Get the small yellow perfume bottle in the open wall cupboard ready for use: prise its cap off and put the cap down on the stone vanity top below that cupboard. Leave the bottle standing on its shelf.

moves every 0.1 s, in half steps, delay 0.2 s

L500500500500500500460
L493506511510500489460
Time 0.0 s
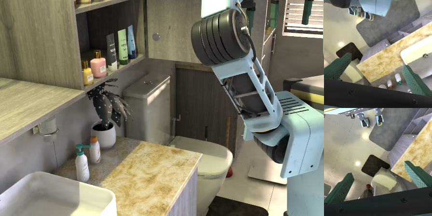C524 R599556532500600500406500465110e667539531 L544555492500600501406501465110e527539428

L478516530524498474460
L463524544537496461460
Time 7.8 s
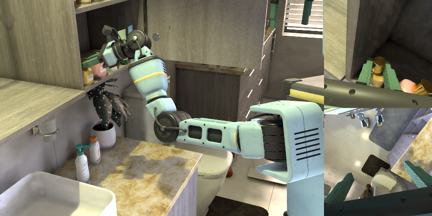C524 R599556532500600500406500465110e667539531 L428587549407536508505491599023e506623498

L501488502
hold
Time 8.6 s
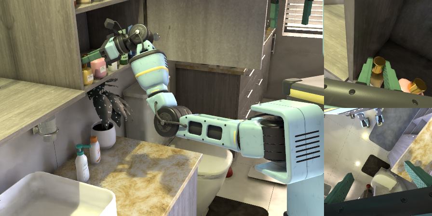C524 R599556532500600500406500465110e667539531 L434583549407535506506498600023e507622499

L563556499497502499500
L539596499497504499500
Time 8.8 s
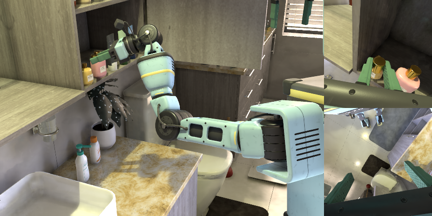C524 R599556532500600500406500465110e667539531 L442585548407535506506499600023e508626499

L516618499499506498500e511594460
L503626501500508500500e514592454
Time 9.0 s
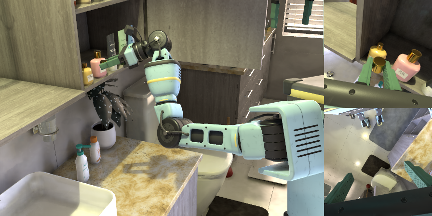C524 R599556532500600500406500465110e667539531 L447595548407535507508500600023e509635496

L501628502500508500500
L501626502500508500500
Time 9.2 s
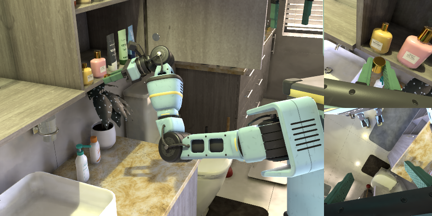C524 R599556532500600500406500465110e667539531 L448609549407536510511500599023e510646491

L502624503500508500500
L501626506499508498500
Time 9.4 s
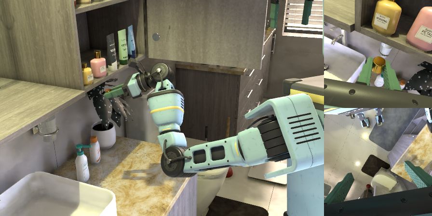C524 R599556532500600500406500465110e667539531 L448623549407535513514500599023e512654485

L502626515499510498500e528554457
L506624525499510498500
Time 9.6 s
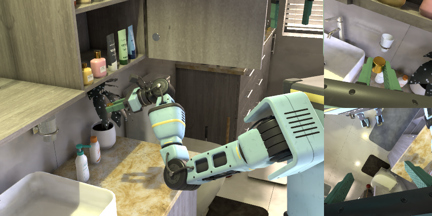C524 R599556532500600500406500465110e667539531 L448637550408536516517500599023e514661479

L507624531500510500500
L508622532500510500500
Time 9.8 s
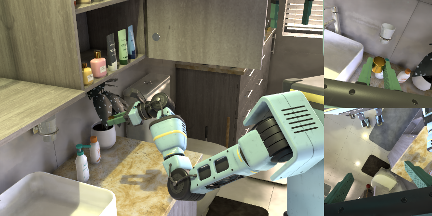C524 R599556532500600500406500465110e667539531 L449654553409536520521500598023e517666475

L508622532499510498500
L507622531499510498500
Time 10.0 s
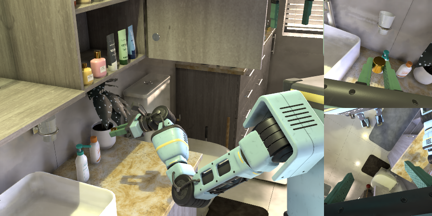C524 R599556532500600500406500465110e667539531 L449664556410536523524500597023e520669473

L506624525500508500500
L505624520500506500500
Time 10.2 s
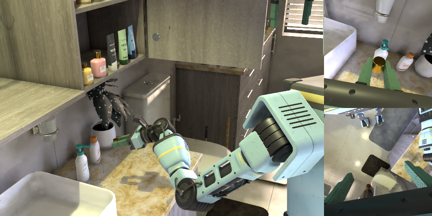C524 R599556532500600500406500465110e667539531 L450682560411537526528500596023e522672472

L502618511e526514512
L502610503e527510516
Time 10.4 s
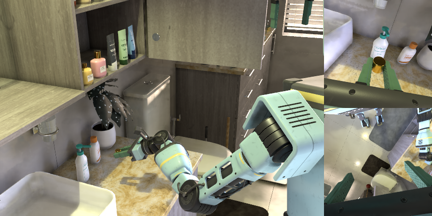C524 R599556532500600500406500465110e667539531 L451695562411537528530500595023e525673473

L503596501
L501576502
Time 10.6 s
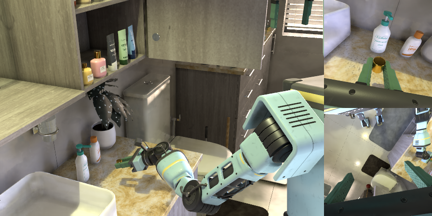C524 R599556532500600500406500465110e667539531 L451707562411537528530500595023e528675475

L500562500
L499546498
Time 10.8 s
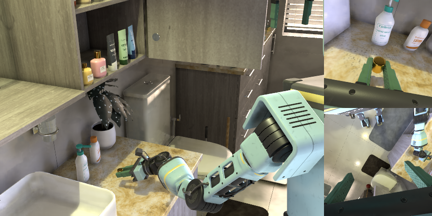C524 R599556532500600500406500465110e667539530 L451713562411537528530500595023e530674478

L500524500
hold
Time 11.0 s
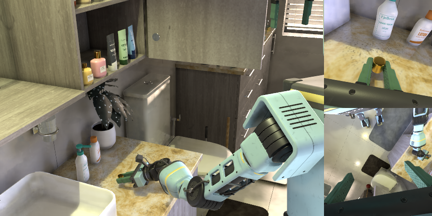C524 R599556532500600500406500465110e667539531 L451719562411537528530500595023e530674480

hold
L500500500
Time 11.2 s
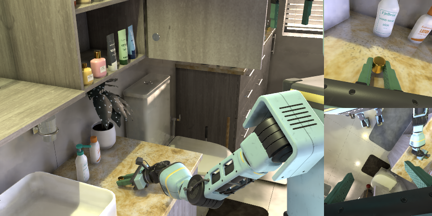C524 R599556532500600500406500465110e667539531 L451720562411537528530500595023e530673480

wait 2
L500504500
L500508500
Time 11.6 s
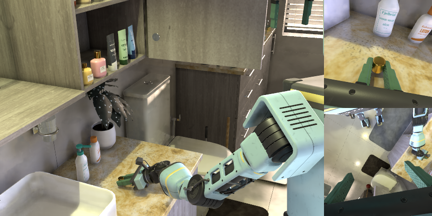C524 R599556532500600500406500465110e667539531 L451720562411537528530500595023e530673480

L500510500
L500510500
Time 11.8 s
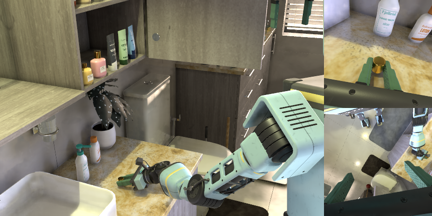C524 R599556532500600500406500465110e667539531 L451721562411537528530500595023e531673481

L500510500
L501510502
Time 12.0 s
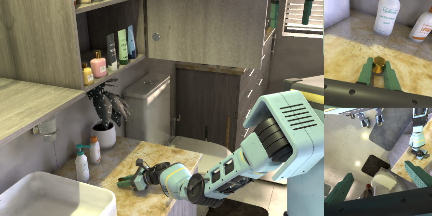C524 R599556532500600500406500465110e667539531 L451722562411537528530500595023e531673481

L500510500
L500500500
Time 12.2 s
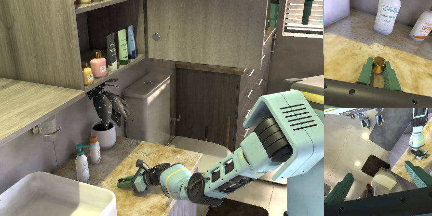C524 R599556532500600500406500465110e667539531 L451723562411537528530500595023e531673482

hold
hold
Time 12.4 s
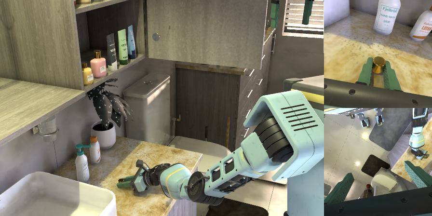C524 R599556532500600500406500465110e667539531 L451723562411537528530500595023e531673482

hold
hold
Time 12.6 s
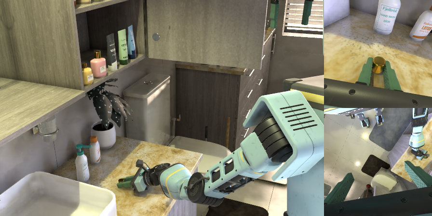C524 R599556533500600500406500465110e667539531 L451723562411537528530500595023e531673482

hold
L500500500502502499514
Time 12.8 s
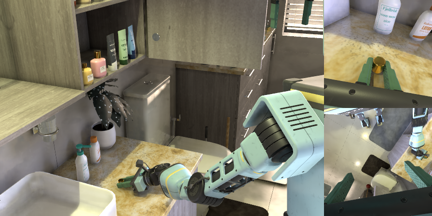C524 R599556532500600500406500465110e667539531 L451723562411537528530500595023e531673482

L503498501502502499521
L513492494
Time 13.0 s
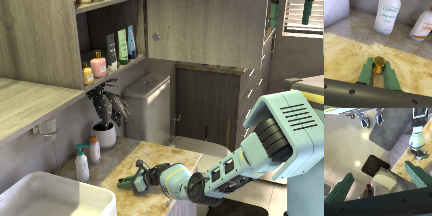C524 R599556532500600500406500465110e667539531 L451723562412537529531499595036e531673481

L527480490500500500516
L543470485
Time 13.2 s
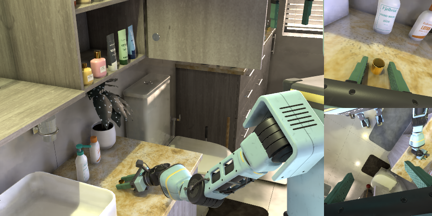C524 R599556532500600500406500465110e667539531 L453721561412537529531500595050e531674480

L551458483
L554450481
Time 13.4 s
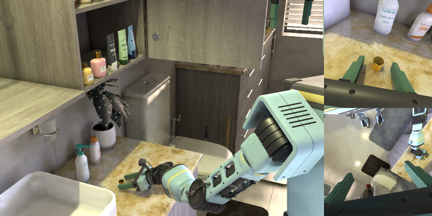C524 R599556532500600500406500465110e667539531 L458717560412538529531499595059e532677474

L555442482
L547446485
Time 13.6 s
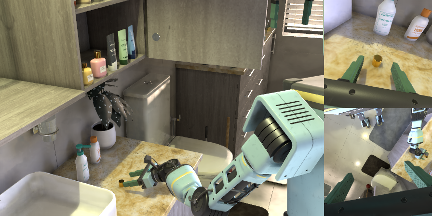C524 R599556532500600500406500465110e667539531 L463713558412538529531499595059e534680469

L537458487
L521476492
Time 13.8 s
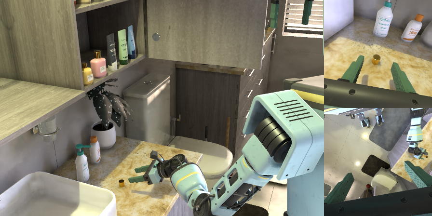C524 R599556532500600500406500465110e667539531 L469706556412537529532499595059e535682465

hold
hold
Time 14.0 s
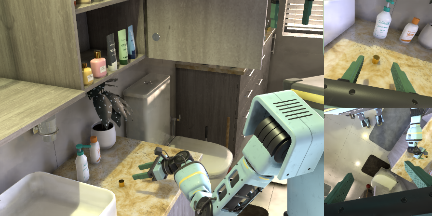C524 R599556532500600500406500465110e667539531 L471704555412537529531500595059e535682463

hold
hold
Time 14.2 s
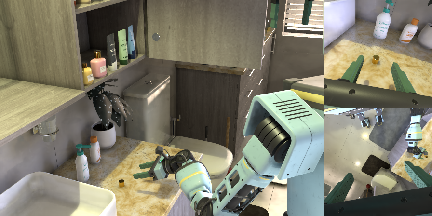C524 R599556532500600500406500465110e667539531 L471704555412537529531500595059e535682463

hold
hold
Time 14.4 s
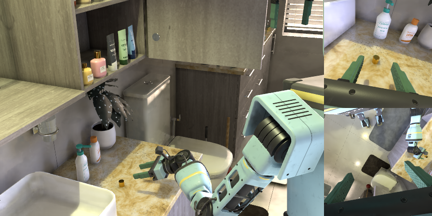C524 R599556532500600500406500465110e667539531 L471704555412537529531500595059e535682463

hold
hold
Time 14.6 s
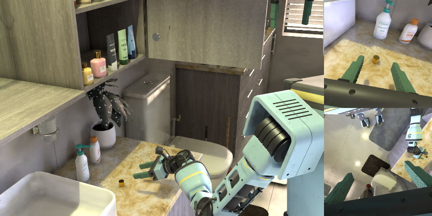C524 R599556532500600500406500465110e667539531 L471704555412537529531500595059e535682463

hold
hold
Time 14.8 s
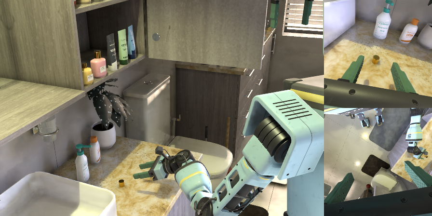C524 R599556532500600500406500465110e667539531 L471704555412537529531500595059e535682463

hold
hold
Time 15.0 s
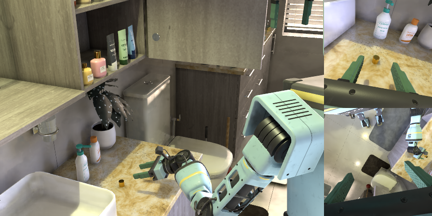C524 R599556532500600500406500465110e667539531 L471704555412537529531500595059e535682463

done
